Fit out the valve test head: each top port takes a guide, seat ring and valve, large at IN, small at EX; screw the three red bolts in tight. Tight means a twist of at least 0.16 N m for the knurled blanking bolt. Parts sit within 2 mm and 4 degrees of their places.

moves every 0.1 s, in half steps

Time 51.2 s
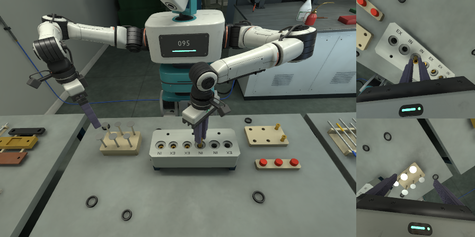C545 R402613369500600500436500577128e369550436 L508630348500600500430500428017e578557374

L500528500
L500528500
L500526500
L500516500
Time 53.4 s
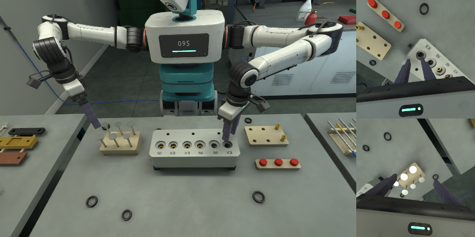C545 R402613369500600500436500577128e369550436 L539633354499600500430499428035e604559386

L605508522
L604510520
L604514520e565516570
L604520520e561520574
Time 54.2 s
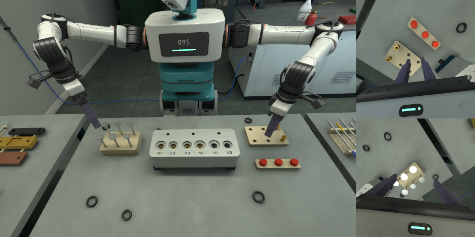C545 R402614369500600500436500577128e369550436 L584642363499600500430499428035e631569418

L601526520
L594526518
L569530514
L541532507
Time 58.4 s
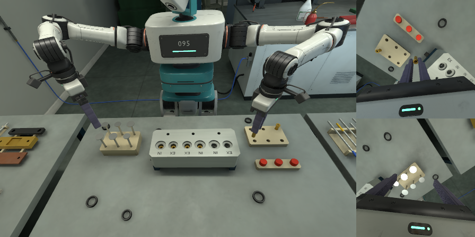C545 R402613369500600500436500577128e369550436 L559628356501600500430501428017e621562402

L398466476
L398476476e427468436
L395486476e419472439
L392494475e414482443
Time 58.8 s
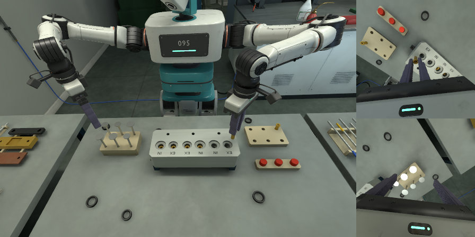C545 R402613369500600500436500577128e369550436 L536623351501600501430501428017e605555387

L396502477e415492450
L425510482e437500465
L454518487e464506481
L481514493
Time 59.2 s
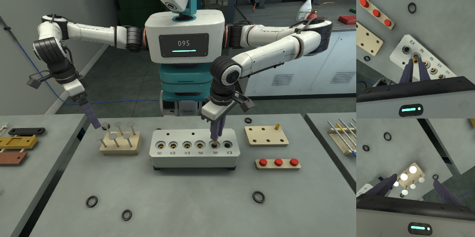C545 R402614369500600500436500577128e369550436 L522626347500600500430501428017e590554379

L496506498
L500500500
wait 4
L501500501
hold
hold
hold
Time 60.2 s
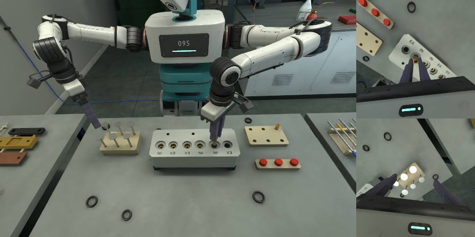C545 R402613369500600500436500577128e369550436 L522626347500600500430500428017e590555379

L501518499
L501534499
L500534500
L500528500
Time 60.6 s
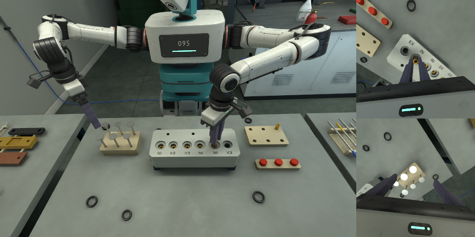C545 R402613369500600500436500577128e369550436 L522632347500600500430500428017e590557378

L500528500
L500528500
L500518500
L500506500
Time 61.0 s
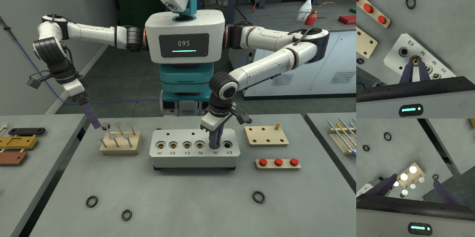C545 R402614369500600500436500577128e369550436 L522637347500600500430500428017e590560377

hold
hold
L500500500500500500518
hold
hold
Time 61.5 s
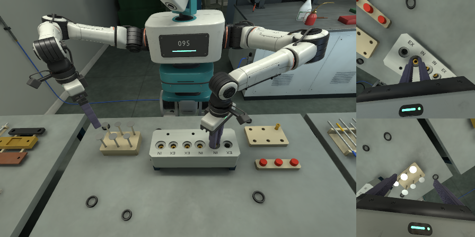C545 R402613369500600500436500577128e369550436 L522637347500600500430500428027e590560377

hold
hold
hold
L503490500
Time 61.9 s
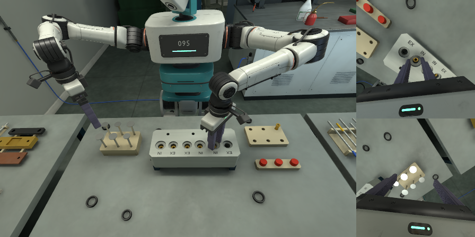C545 R402613369500600500436500577128e369550436 L522637347500600500430500428035e590560377

L504472502
L522466510
L555478526
L581494537
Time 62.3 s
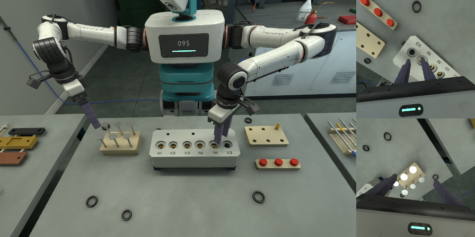C545 R402614369500600500436500577128e369550436 L530632351500600500430500428035e596558381

L591504539e582502553
L593508541e580506560
L591510542e577512565
L591512542
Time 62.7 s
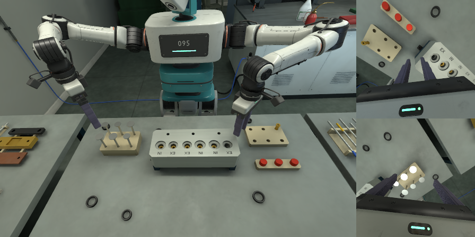C545 R402613369501600500436500577128e369550436 L550633360499600499430499428035e614560394

L590514541
L590518541
L591522539
L590524541
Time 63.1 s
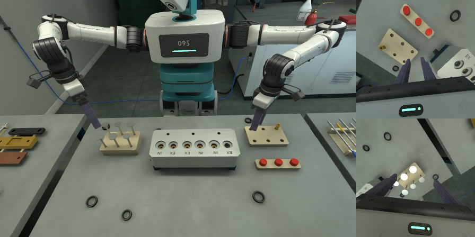C545 R402614369501600500436500577128e369550436 L570638369499600500430499428035e629566413

L590524541
L588524539
L590524541
L588524539
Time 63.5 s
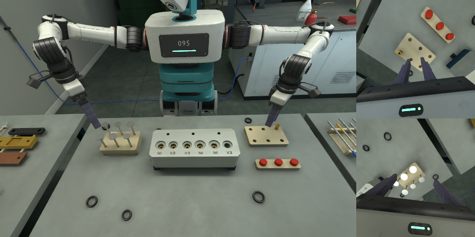C545 R402613369501600500436500577128e369550436 L590643378499600500430499428035e636574434

L587524538
L572526532e501528574
L546528521
L522524510
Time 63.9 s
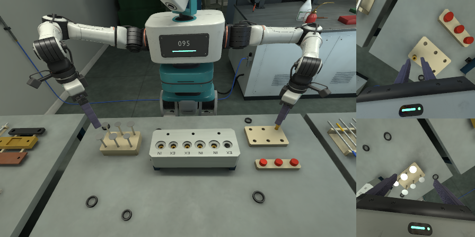C545 R402613369500600500436500577128e369550436 L602648384499600500430499428035e637580450

L508512503
hold
hold
L500500500
L500502500
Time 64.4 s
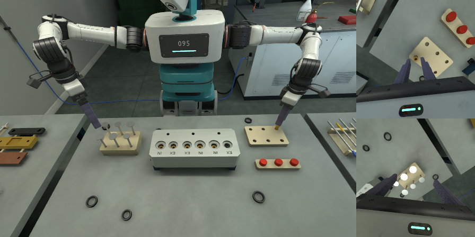C545 R402613369500600500436500577128e369550436 L603650384500600500430500428035e637580451

L500512500
L500524500
L500528500
L500524500
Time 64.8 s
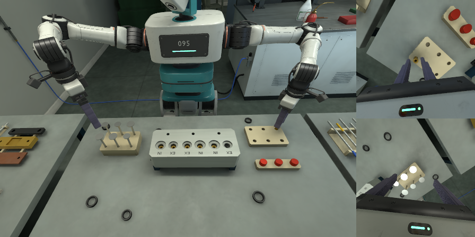C545 R402613369500600500436500577128e369550436 L603654384500600500430500428035e637580451

L500514500
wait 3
L500500500500500500465
hold
hold
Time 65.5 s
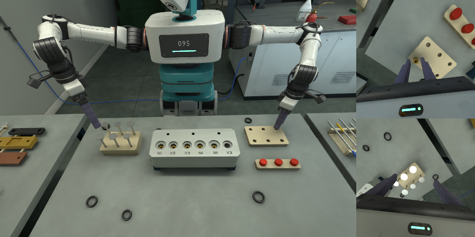C545 R402613369500600500436500577128e369550436 L603656384500600500430500428035e637580451

hold
hold
hold
L500488500
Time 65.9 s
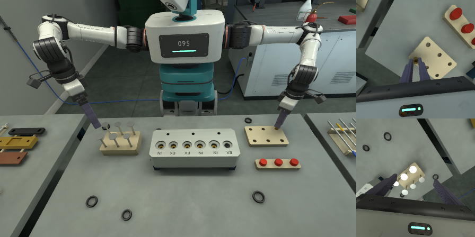C545 R402613369500600500436500577128e369550436 L603655384500600500430500428017e637580451

L499468499
L482454492
L452448476
L430450461
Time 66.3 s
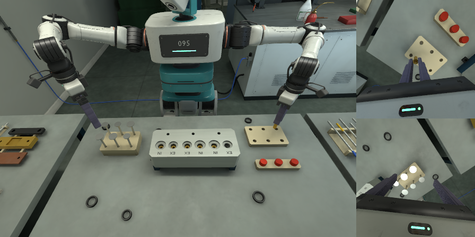C545 R402613369500600500436500577128e369550436 L597645380500600500430500428017e637578446

L419454454
L415460455
L413460454e473460401
L413460454e467456406
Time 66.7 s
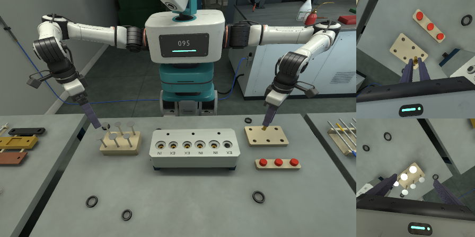C545 R403613369500600500436500577128e369550436 L578636370501600500430501428017e633570424

L413462454e457452410
L413462454e450456414
L415460453
L413464454
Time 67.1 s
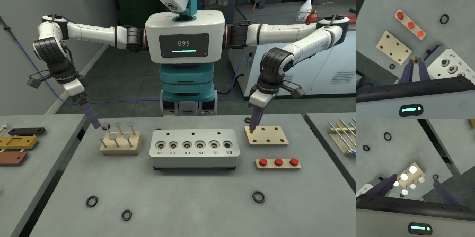C545 R402613369500600500436500577128e369550436 L559628360501600501430501428017e622561404

L411470454
L409478452
L411488451
L423502459
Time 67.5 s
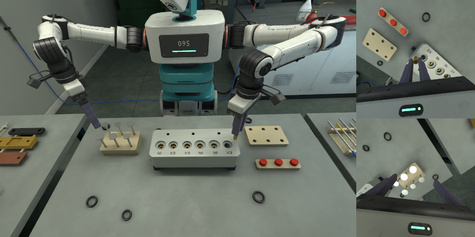C545 R402613369500600500436500577128e369550436 L539624350501600501430501428017e606555388

L448516472
L474518486
L493510495
hold
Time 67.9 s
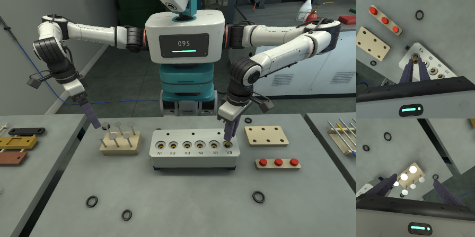C545 R402613369500600500436500577128e369550436 L534627347500600500430500428017e600556383

hold
hold
L500518500e500498500
L500534500
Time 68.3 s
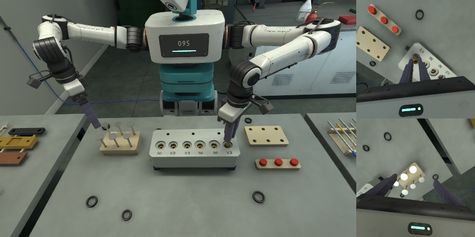C545 R402613369500600500436500577128e369550436 L534629347500600500430500428017e600556383

L500534500
L500528500
L500526500
L500526500
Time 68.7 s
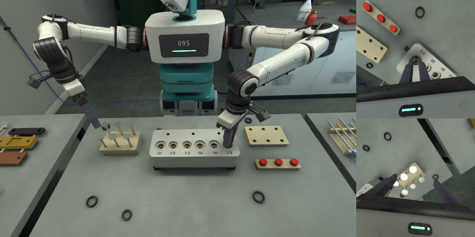C545 R402613369500600500436500577128e369550436 L534636347500600500430500428017e600559383

L500518500
hold
hold
L501500499500500500535
hold
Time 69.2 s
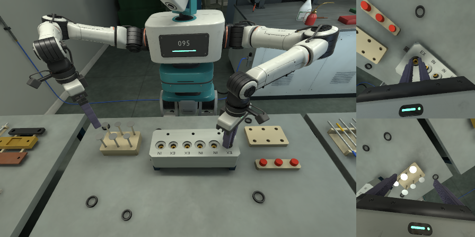C545 R402613369500600500436500577128e369550436 L534637347500600500430500428017e600560382

hold
L500500500
hold
hold
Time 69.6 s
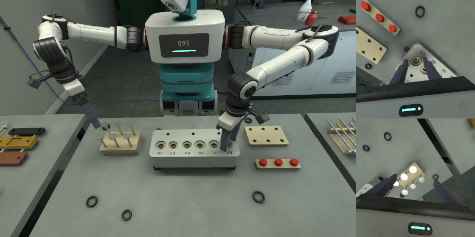C545 R402613369500600500436500577128e369550436 L534637347500600500430500428052e600560382

L500496500
L502478506501500501500
L509462513
L530472543504500504500
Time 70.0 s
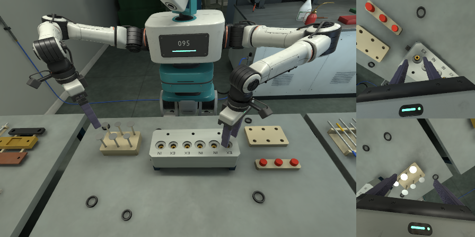C545 R402614369500600500436500577128e369550436 L536632349499600501430500428052e601558384

L554492573505500506500
L564504587507500507500
L564510590508500506500e575516572
L563518589508500506500e571522579
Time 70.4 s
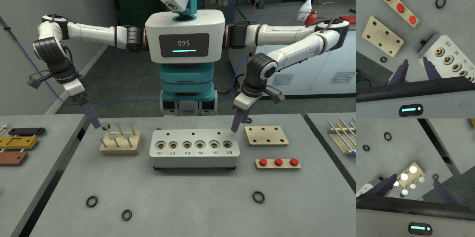C545 R402613369500600500436500577128e369550436 L550633368494600505430499428052e618561398

L563528589508500506500e567532587
L560540586508500506500
L558550580510500505500
L556556578510500505500
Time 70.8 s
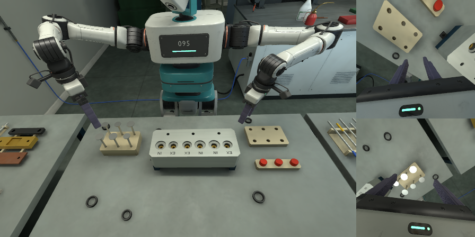C545 R402613369500600500436500577128e369550436 L562643386489599510430499428052e631569418

L556558578508500506500
L555556577508500506500
L551556572508500506500
L537552553505500503500
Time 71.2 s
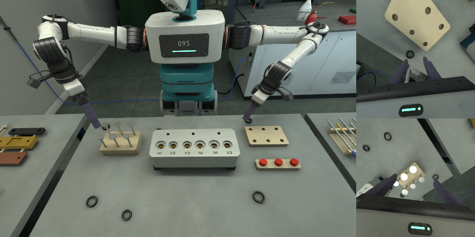C545 R402613369500600500436500577128e369550436 L574655402483597515431499428052e637577442

L522542531504500502500
L509524513
hold
hold
hold
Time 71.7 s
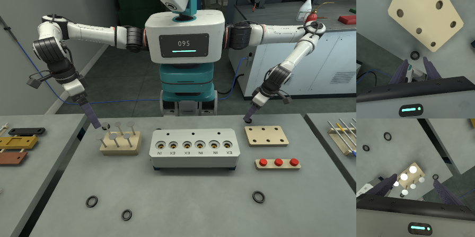C545 R402613369500600500436500577128e369550436 L576659405483597517430500428052e637578447

hold
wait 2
L500500497
hold
L500500500
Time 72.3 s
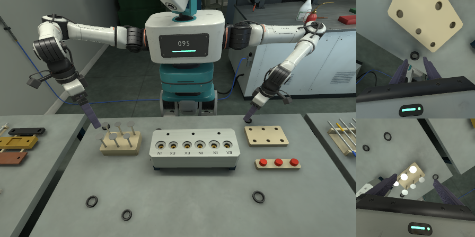C545 R402613369500600500436500577128e369550436 L576659404483597517430500428052e637578447

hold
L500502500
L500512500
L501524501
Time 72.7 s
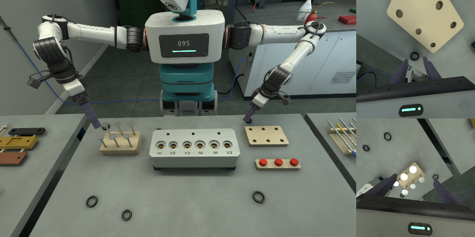C545 R402613369500600500436500577128e369550436 L576661404483597517430500428052e637578447

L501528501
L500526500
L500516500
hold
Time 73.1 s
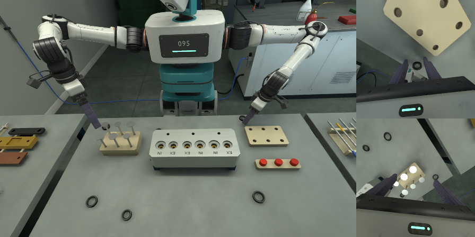C545 R402613369500600500436500577128e369550436 L576666405483597517430500428052e637577445

hold
L501486499
L501476499
L500472500
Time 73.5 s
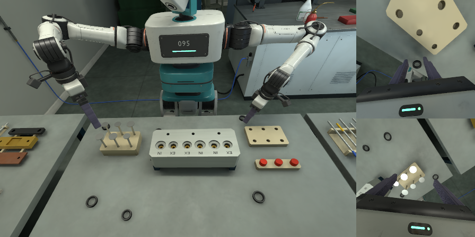C545 R402613369500600500436500577128e369550436 L576662404483597517430500428052e637577446

L499474501
L499484501
hold
hold
hold
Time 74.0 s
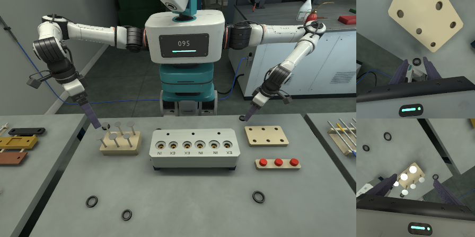C545 R402613369500600500436500577128e369550436 L576659405483597517430500428052e637577447

L500502500502486496493
L499502501503472489500
L499500501502466487500
L497500503502466487500
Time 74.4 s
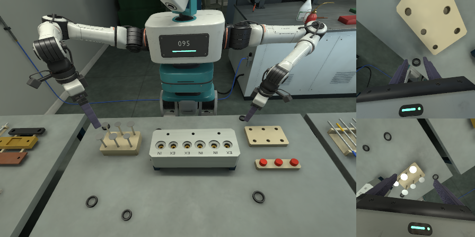C545 R402613369500600500436500577128e369550436 L576660405486598516441505419052e637577446

L497500503503466489500
L499500501505466488500
L499500501504466486500
L497500503502466487500
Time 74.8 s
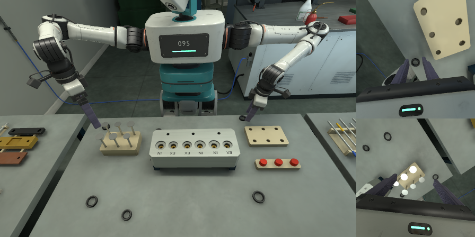C545 R402613369500600500436500577128e369550436 L575660405492598515468512406045e637577442

L497500503502466487500
L500500503503466489500
L498500504503466489500
L498500504504466486500
